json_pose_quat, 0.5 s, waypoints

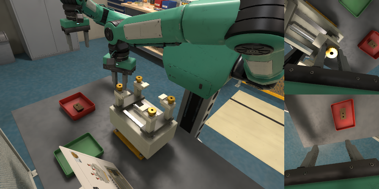R 440 -437 329, 0 0 -100, 100 -4 0, 68. L 440 -135 264, -1 0 -100, 43 -90 0, 28. Base. Camera 772 279 631, -59 -52 -61, -70 71 7
{"right": {"position": [0.440, -0.437, 0.329], "rotation": [0.000, 0.720, 0.694, 0.000], "gripper": 0.068}, "left": {"position": [0.440, -0.135, 0.264], "rotation": [0.000, -0.976, -0.218, 0.003], "gripper": 0.028}, "base": [0.000, 0.000, 0.000]}

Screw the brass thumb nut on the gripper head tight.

{"left": {"rotation": [-0.002, -1.000, -0.010, 0.001], "gripper": 0.000}}
